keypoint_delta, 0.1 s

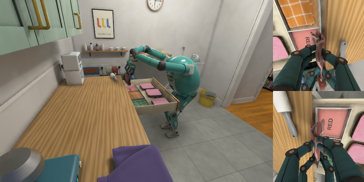R -83 447 1406, -20 96 -19, 91 26 34, 0, tips 0 -15 145, 12 1 147, -12 2 146. L -67 459 1333, -27 96 10, -95 -26 -15, 0, tips 0 10 147, 12 -8 148, -12 -7 148. Base. Camera 1433, 1 44 90, 100 -3 0

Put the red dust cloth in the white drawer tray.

R495513510498500500498500500t500519491i500486493m500487494 L494513510503500501494498499t500477487i500519491m500518492
